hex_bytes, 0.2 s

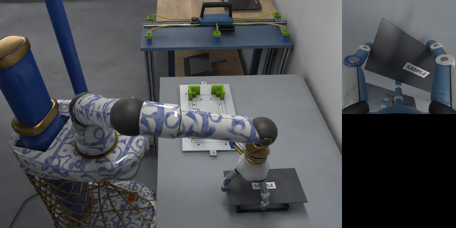R 216 828 502, 1 100 0, 100 -1 4, 129, tips 0 -70 149, 65 34 148, -65 35 149. Base. Camera 884, -1 71 70, 100 2 0

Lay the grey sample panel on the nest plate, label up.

9A27C371A8087FF94C33180080080080280E80080680D801800800800
